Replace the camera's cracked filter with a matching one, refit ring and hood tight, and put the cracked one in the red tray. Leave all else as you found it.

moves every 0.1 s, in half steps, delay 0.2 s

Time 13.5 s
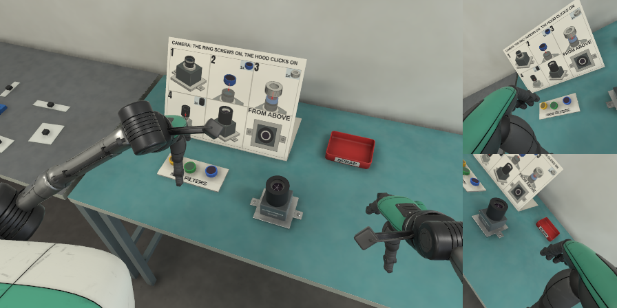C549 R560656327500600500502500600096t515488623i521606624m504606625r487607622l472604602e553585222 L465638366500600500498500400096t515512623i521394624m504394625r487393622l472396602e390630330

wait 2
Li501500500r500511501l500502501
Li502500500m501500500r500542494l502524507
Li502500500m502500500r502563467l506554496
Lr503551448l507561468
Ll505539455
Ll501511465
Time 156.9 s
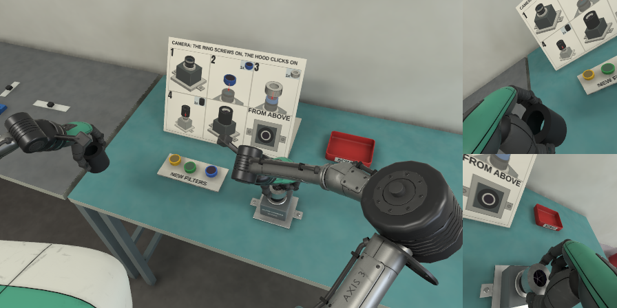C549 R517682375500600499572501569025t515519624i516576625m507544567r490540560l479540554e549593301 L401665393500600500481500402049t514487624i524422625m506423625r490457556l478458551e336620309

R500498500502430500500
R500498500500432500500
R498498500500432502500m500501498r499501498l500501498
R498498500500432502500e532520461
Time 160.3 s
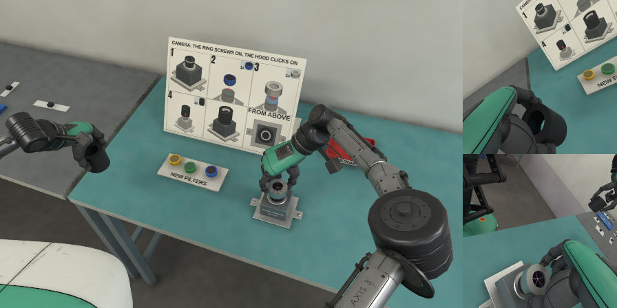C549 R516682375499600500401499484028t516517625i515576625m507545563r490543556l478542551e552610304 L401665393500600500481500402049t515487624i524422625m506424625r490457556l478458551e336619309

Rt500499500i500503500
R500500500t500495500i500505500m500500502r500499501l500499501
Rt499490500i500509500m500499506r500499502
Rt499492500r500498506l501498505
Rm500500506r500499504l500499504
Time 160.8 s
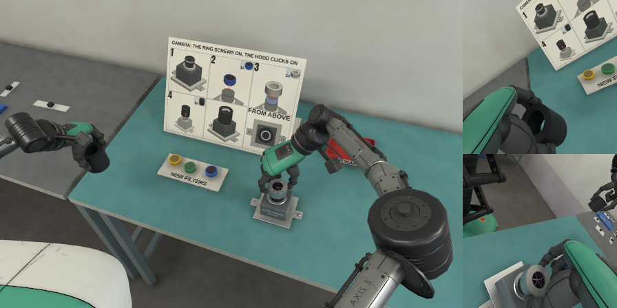C549 R516682375499600500401499484035t516513625i515580626m507545564r490543556l478541551e552610305 L401665393500600500481500402049t515487624i524422625m506424625r490457556l478458551e336619309

R500498498500502500500t500499500m499500506r500499506l501498504
R502498498500518498500r500499505l500499504
R504496498502536498500l501500504
R504496498502556500500m500500501
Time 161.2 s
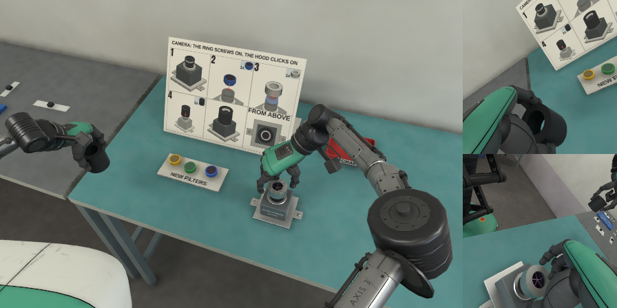C549 R516682375500600500401499485044t515506625i515586625m506544572r490541563l479539556e552610304 L401665393500600500481500402049t515487624i524422625m506424625r490457556l478458551e336619309

R502498498500572500500r500500501l500500501
R500500498500580500500
R500500498500582500500
R498500500502584502500
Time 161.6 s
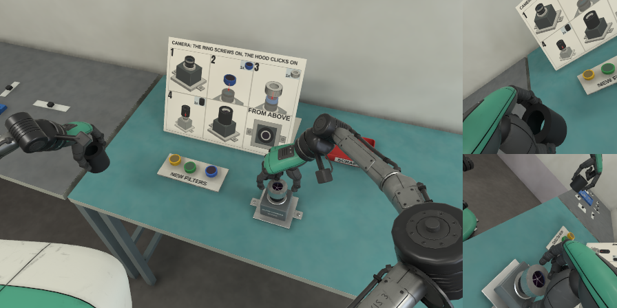C549 R517682375501600499404501526044t516506625i515587625m506544574r490540566l479539559e560607293 L401665393500600500481500402049t515487624i524422625m506424625r490457556l478458551e336619309

R498500500502584502500
R498500500500578500500e490436483
R498500500500572500500
R498498500500558500500
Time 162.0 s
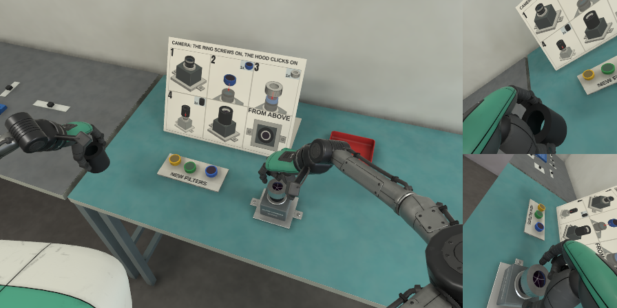C549 R517682375500600500433500575044t516506625i515587625m506544574r490540566l479539559e562600286 L401665393500600500481500402049t515487624i524422625m506424625r490457556l478458551e336619309

R500498500500540500500
R500498500500526500500
R502500500500522500500
R500500500500520498500
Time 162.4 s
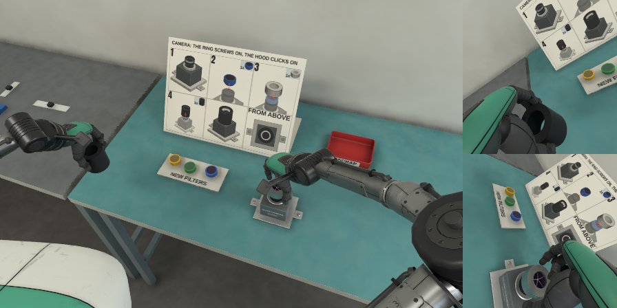C549 R517682375500600500463500593044t516506625i515587625m506544574r490540566l479539559e552583290 L401665393500600500481500402049t515487624i524422625m506424625r490457556l478458551e336619309

R500500498498520498500e430450527
R498498498498520500500e465478512
R500500498500520500500e512508495
R500502500500530500500
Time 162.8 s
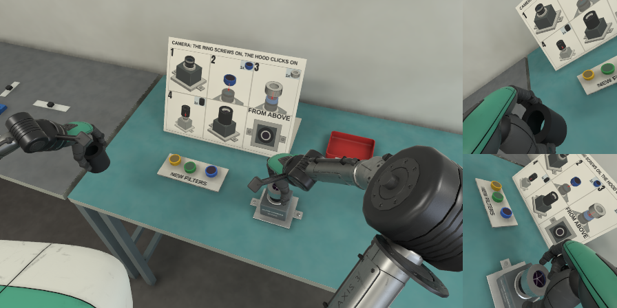C549 R517682375500600499477501597044t516506625i515587625m506544574r490540566l479539559e540574295 L401665393500600500481500402049t515487624i524422625m506424625r490457556l478458551e336619309

R500500500500552500500e578568478
R502500500500572500500e561566492
R504498502502582500500e528550513
R500498502502584500500e497534532
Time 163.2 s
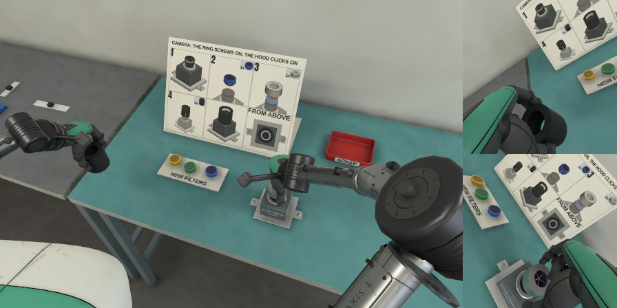C549 R516682375500600499504501600044t516506625i515587625m506544574r490540566l479539559e551584292 L401665393500600500481500402049t515487624i524422625m506424625r490457556l478458551e336620309

R498500500500584498500e484530544
R498502498500584498500e477532549
R498502500500584500500
R500504498498578500500
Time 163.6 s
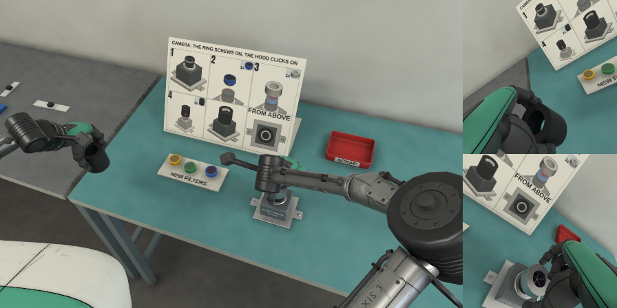C549 R517682375500600500558500582044t516506625i515587625m506544574r490540566l479539559e549590299 L401665393500600500481500402049t515487624i524422625m506424625r490457556l478458551e336619309

R498500500498562500500
R498500498498542500500
R498500498498522500500
hold
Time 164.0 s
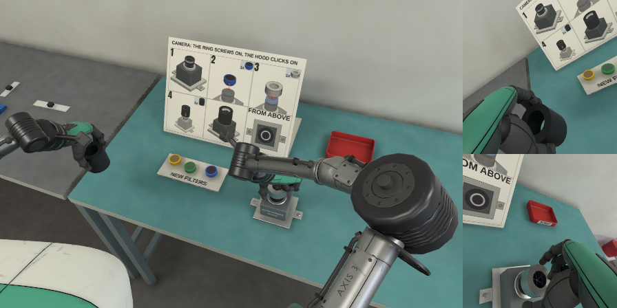C549 R517683375499600500589501545044t516506625i515587625m506544574r490540566l479539559e542592307 L401665394500600500481500402049t515487624i524422625m506424625r490457556l478458551e336620309

R500500500500500500500
hold
hold
Ri500499500
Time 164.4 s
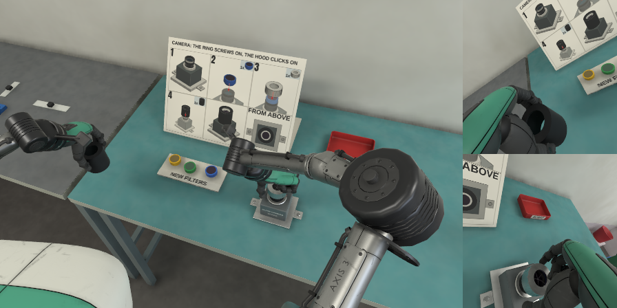C549 R517683375499600500592501540044t516506625i515586625m506544574r490540566l479539559e541592308 L401665393500600500481500402049t515487624i524422625m506424625r490457556l478458551e336620309

Rt499503500i500495500
hold
Ri500495500
Rt500503500i500495500
Ri500495500
Rt500503500i500495500
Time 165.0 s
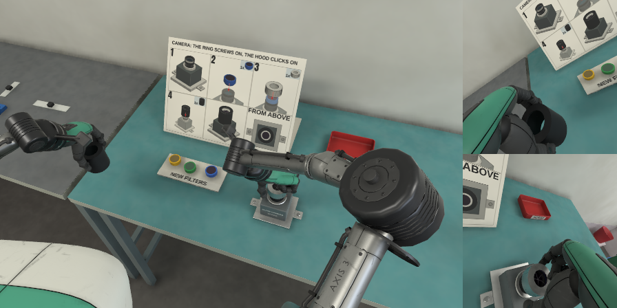C549 R517683375499600500592501540037t515509625i515580626m506544574r490540566l479539559e541592308 L401665393500600500481500402049t515487624i524422625m506424625r490457556l478458551e336620309

Rt500503500i500498500
Rt500504500i500500499
Rt500504500i500501500
Rt500504500
Rt500505499
Rt500504500
Rt501500500
Rt501507499i501492499m500500499r500500499
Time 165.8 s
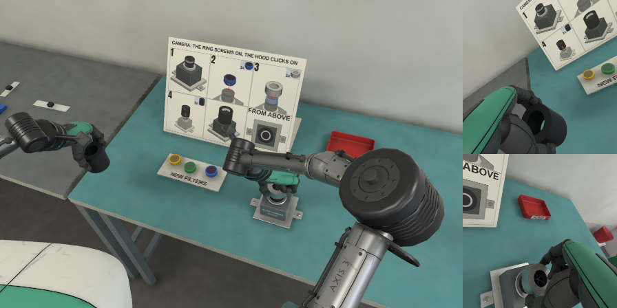C549 R517683375499600500592501540027t515518624i515578625m506544574r490540565l479539559e541592308 L401665393500600500481500402049t515487624i524422625m506424625r490457556l478458551e336620309

Rt501515497i501484497m500500497r500500497l501501498
Rt501522495i502478495
R500500500500490500500i502479496m500500497r500500497l501500497
R500498500500476500500t501522495i503478496m500500497r500500497l500500498
R502498500500456500500m500500497l500500498
R502498500500442500500m500500497r500500497l500500498
R500496500500432500500e550508455
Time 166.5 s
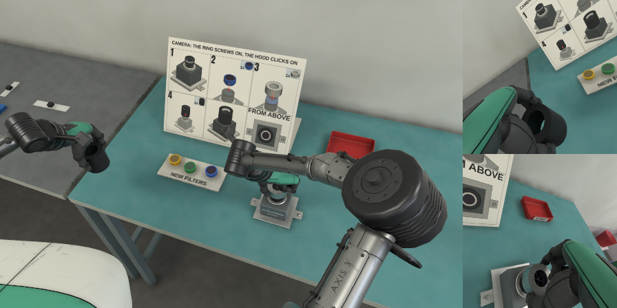C549 R517683375499600499587501549026t515519624i515576625m506544569r490540561l479540556e544591305 L401665393500600500481500402049t515487624i524422625m506424625r490457556l478458551e336620309

R500496500500430500500i502479495m500500497r500501497l500501498
R500496500500430502500
R500496500500432502500m500500497r500501498l500501498
R500496500502432500500
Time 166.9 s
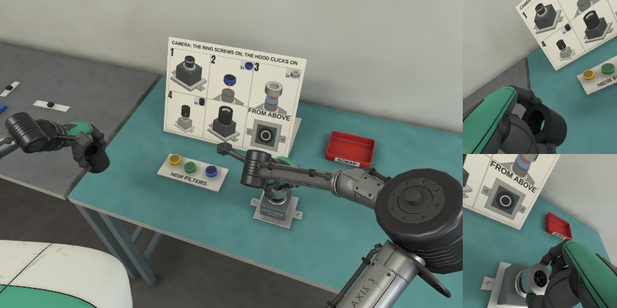C549 R517683375500600499556501583026t515519624i515576625m506544566r490541558l479540554e553593296 L401665393500600500481500402049t515487624i524422625m506424625r490457556l478458551e336620309

R500494500502432500500m500501498r499501498l500501498
R500494500500430500500 Lm500519494
R500496500500430502500
R500496500500432502500
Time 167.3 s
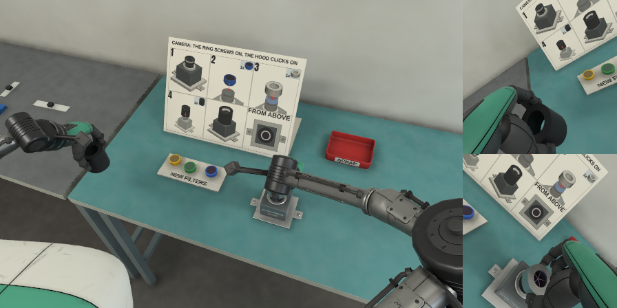C549 R517683375500600499512501599026t515519624i515576625m506544563r490542556l478541551e559596288 L401665393500600500481500402049t515487624i524422625m506424625r490457556l478458551e336620309

R500494500500434500500
R498494500500434500500
R498494500502436500500
R498494500502434502500
